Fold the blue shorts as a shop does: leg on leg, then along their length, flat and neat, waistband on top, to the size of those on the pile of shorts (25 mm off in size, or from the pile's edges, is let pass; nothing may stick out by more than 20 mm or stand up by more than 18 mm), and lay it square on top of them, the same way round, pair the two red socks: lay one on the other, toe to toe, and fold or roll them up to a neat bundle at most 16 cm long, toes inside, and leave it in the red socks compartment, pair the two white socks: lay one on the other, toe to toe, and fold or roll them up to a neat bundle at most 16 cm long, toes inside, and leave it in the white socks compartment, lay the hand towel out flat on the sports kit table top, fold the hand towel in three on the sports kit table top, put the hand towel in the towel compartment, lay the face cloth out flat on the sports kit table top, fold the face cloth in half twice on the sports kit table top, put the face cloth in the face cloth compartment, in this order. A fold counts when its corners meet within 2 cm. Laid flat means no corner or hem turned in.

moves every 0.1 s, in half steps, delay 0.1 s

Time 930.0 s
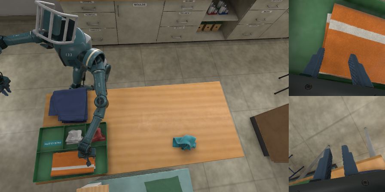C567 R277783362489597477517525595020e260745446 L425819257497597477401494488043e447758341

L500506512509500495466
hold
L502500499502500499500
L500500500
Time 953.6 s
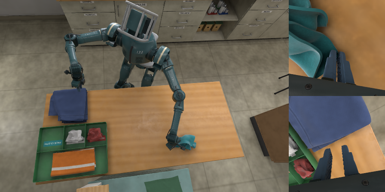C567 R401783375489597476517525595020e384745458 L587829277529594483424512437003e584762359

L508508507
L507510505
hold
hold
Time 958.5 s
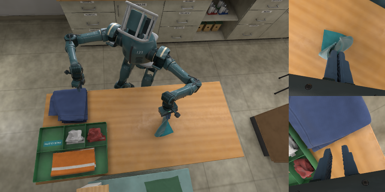C567 R401783375489597476517525595020e384745458 L559755316518594471407506463003e605738371

hold
hold
hold
hold
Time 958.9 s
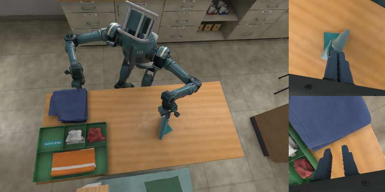C567 R402783375489597476516525595020e384745458 L559755317518594471407507463003e605738371

hold
hold
hold
hold
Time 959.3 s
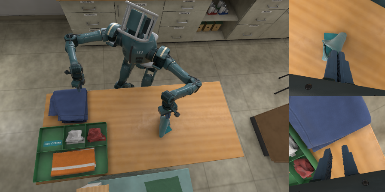C567 R402783375489597476516525595020e384745458 L559755317518594471407507463003e605738371

hold
hold
hold
hold
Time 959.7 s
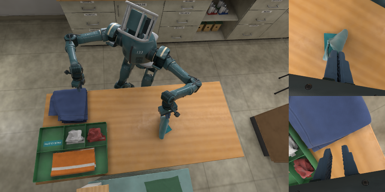C567 R401783375489597476517525595020e384745458 L559755317518594471407507463003e605738371

hold
hold
hold
hold
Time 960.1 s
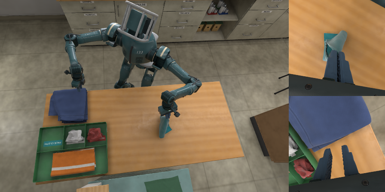C567 R401783375489597476517525595020e384745458 L559755317518594471407507463003e605738371

hold
hold
hold
hold
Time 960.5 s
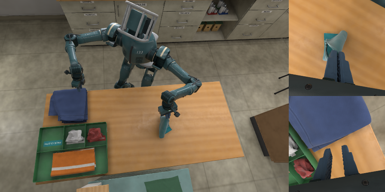C567 R402783375489597476516525595020e384745458 L559755317518594471407507463003e605738371

hold
hold
hold
hold
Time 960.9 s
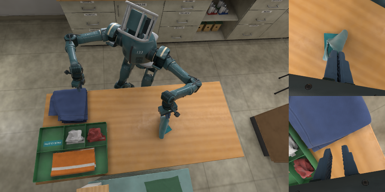C567 R402783375489597476516525595020e384745458 L559755317518594471407507463003e605738371

hold
hold
hold
hold
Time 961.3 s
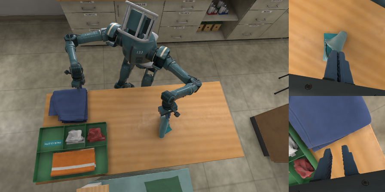C567 R402783375489597476516525595020e384745458 L559755317518594471407507463003e605738371

hold
hold
hold
hold
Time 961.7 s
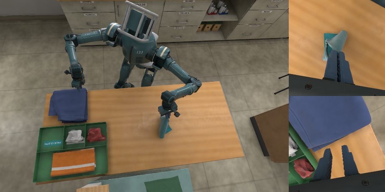C567 R402783375489597476516525595020e384745458 L559755317518594471407507463003e605738371

hold
hold
hold
hold
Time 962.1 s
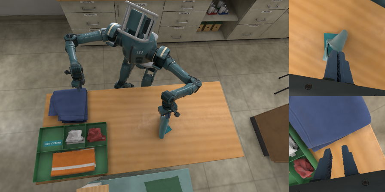C567 R402783375489597476516525595020e384745458 L559755317518594471407507463003e605738371

R500492500e500492500 L500492500e501492502
R500476500e500476500 L500476500e501476502
R500458500e500462500 L500458500e500462500
R500448500e502454499 L500450500e499454498
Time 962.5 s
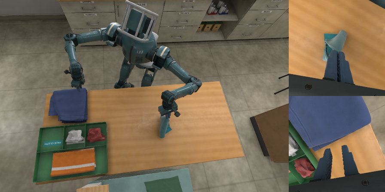C567 R401781375489597476517525595020e384743458 L559752317518594471407507463003e605735371

R500448500e502454499 L500448500e499454498
R500452500e500454500 L500450500e500454500
R500458500e500454500 L500456500e501456502
R500468500e498462501 L498468501e504462503
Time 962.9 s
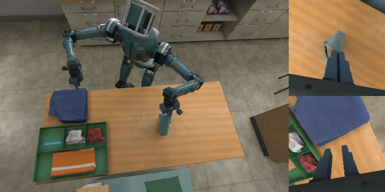C567 R401770374489597476517525595020e384733458 L559741317518594471407507463003e604725370

Re498476501 Le504476503
hold
L502500499
hold
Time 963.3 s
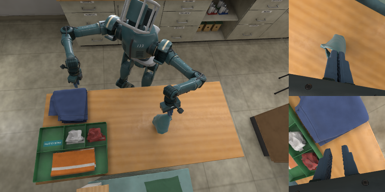C567 R401766375489597477516525595020e384728458 L559738317518594471407507463003e605720371

R500496500 L500498500
hold
hold
hold
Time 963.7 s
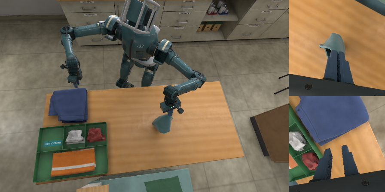C567 R401766375489597476517525595020e384728458 L559737317518594471407507463003e605720371

L497500499500502500500 B500500501
L492500498 B500500503
L486500496500502500500 B500500506
L481500494500504500500 B500500509
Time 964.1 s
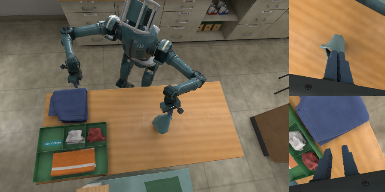C567 R402766374489597476516525595020e384728457 L559737317518594471407507464003e605720371

L476500492500506500500 B500500511
L470498491498506501500 B500500513
L465498489498506501500 B500500516
L461498488500508500500 B500500518
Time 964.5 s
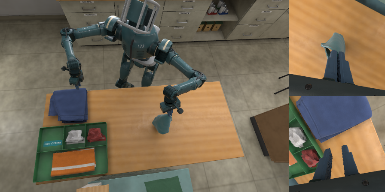C567 R405766371490597476513525596020e384728453 L559737317518594471407507464003e604719371

L458500487500508500500 B499500520
L457500487500508500500 B499500521
L454500485500510500500 B500500522
L450500484500510500500 B500500523
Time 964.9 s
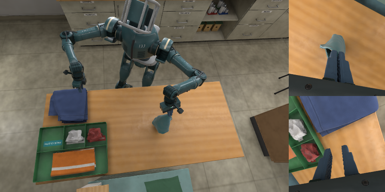C567 R411766365491597476508525596020e385728446 L559737317518594471407507463003e604717373

L448500482500510500500 B500499523
L449500485498510501500 B500499524
L448498487498510501500 B500500524
L448500484500510500500 B500500524
